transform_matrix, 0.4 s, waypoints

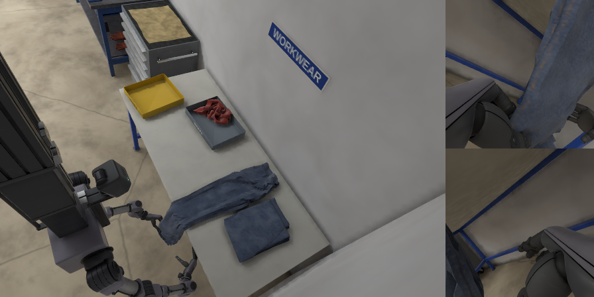R 452 -171 562, 0 95 -32, 100 2 6, 96, tips 15 -12 123, 26 105 124, 5 106 125, -16 106 121, -40 102 103. L 375 33 559, 6 -94 -35, -100 -8 5, 0, tips 15 -34 125, 21 -50 125, 5 -49 126, -11 -48 122, -36 -86 110. Base. Camera 183 -548 2415, 39 43 -81, 86 -48 16
right matrix: -0.062 0.998 -0.002 0.452 0.315 0.021 0.949 -0.171 0.947 0.058 -0.316 0.562; gripper: 0.096; thumb: 0.015 -0.012 0.123; index: 0.026 0.105 0.124; middle: 0.005 0.106 0.125; ring: -0.016 0.106 0.121; little: -0.040 0.102 0.103
left matrix: 0.078 -0.995 0.061 0.375 -0.343 -0.085 -0.936 0.033 0.936 0.052 -0.348 0.559; gripper: 0.000; thumb: 0.015 -0.034 0.125; index: 0.021 -0.050 0.125; middle: 0.005 -0.049 0.126; ring: -0.011 -0.048 0.122; little: -0.036 -0.086 0.110
base: 0.000 0.000 0.000

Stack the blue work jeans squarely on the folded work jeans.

right matrix: -0.041 0.993 -0.115 0.435 0.344 0.122 0.931 -0.036 0.938 -0.002 -0.346 0.552; thumb: 0.015 -0.013 0.123; index: 0.026 0.106 0.125; ring: -0.016 0.106 0.122
left matrix: 0.086 -0.995 0.058 0.370 -0.339 -0.084 -0.937 0.033 0.937 0.061 -0.344 0.560; thumb: 0.020 -0.072 0.105; index: 0.019 -0.028 0.114; middle: 0.005 -0.037 0.119
